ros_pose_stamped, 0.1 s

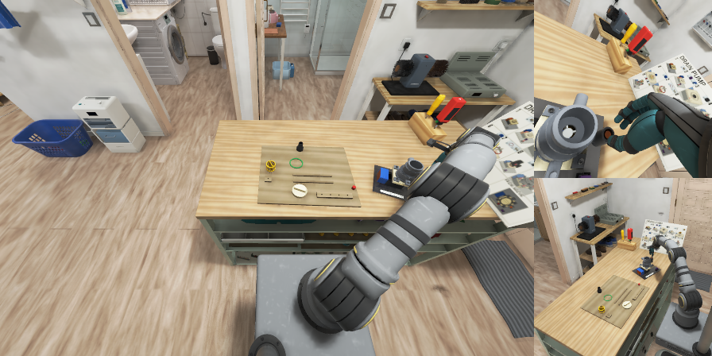R 463 -466 147, 0 4 -100, 62 -79 -4, 20, tips 12 23 105, 20 56 106, 6 55 106. Base. Head 0 53. Camera 14 158 675, 60 0 -80, 0 -100 0
pose: {position: {x: 0.4633, y: -0.4658, z: 0.1467}, orientation: {x: -0.945, y: -0.327, z: -0.006, w: 0.021}}
gripper: {position: 0.0201}
thumb: {thumb_x: 0.0124, thumb_y: 0.0229, thumb_z: 0.1048}
index: {index_x: 0.0202, index_y: 0.0558, index_z: 0.1057}
middle: {middle_x: 0.0058, middle_y: 0.0554, middle_z: 0.1055}
base: {forward: 0.0000, left: 0.0000, turn_left: 0.000}
head: {pan: -0.001, tilt: 0.924}

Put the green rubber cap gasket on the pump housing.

pose: {position: {x: 0.4632, y: -0.4656, z: 0.1587}, orientation: {x: -0.945, y: -0.327, z: -0.006, w: 0.021}}
gripper: {position: 0.0197}
thumb: {thumb_x: 0.0124, thumb_y: 0.0230, thumb_z: 0.1048}
index: {index_x: 0.0204, index_y: 0.0560, index_z: 0.1055}
middle: {middle_x: 0.0058, middle_y: 0.0553, middle_z: 0.1055}
head: {pan: 0.001, tilt: 0.924}
